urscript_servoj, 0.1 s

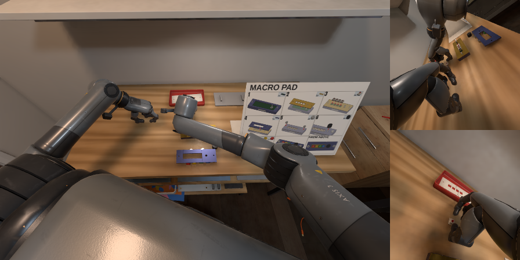R joints 61 -4 -81 64 21 -65 78, 544 239 13, 2 1 -100, 96 27 3, 9, tips 17 28 108, 26 64 109, 6 44 75, -13 40 67. L joints -18 52 13 118 81 -74 -46, 420 383 49, 0 0 -100, -59 81 0, 10, tips 17 -28 107, 26 -65 109, 6 -43 74, -13 -40 66. Torso joints 633. Head 22 56. Camera 116 27 596, 52 21 -83, 37 -93 0
servoj([1.0709, -0.0654, -1.4062, 1.1195, 0.3723, -1.1415, 1.3633]) # right
rq_move(231) # right
set_thumb([0.017, 0.028, 0.108]) # right
set_index([0.026, 0.064, 0.109]) # right
set_middle([0.006, 0.044, 0.075]) # right
set_ring([-0.013, 0.040, 0.067]) # right
servoj([-0.3078, 0.9005, 0.2354, 2.0592, 1.4156, -1.2904, -0.8020]) # left
rq_move(228) # left
set_thumb([0.017, -0.028, 0.107]) # left
set_index([0.026, -0.065, 0.109]) # left
set_middle([0.006, -0.043, 0.074]) # left
set_ring([-0.013, -0.040, 0.066]) # left
set_torso([0.633])
set_head([0.3824, 0.9779])

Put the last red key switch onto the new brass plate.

servoj([1.0859, -0.0635, -1.4482, 1.1066, 0.3909, -1.1137, 1.3969]) # right
set_index([0.025, 0.064, 0.109]) # right
set_thumb([0.017, -0.027, 0.107]) # left
set_index([0.026, -0.066, 0.108]) # left
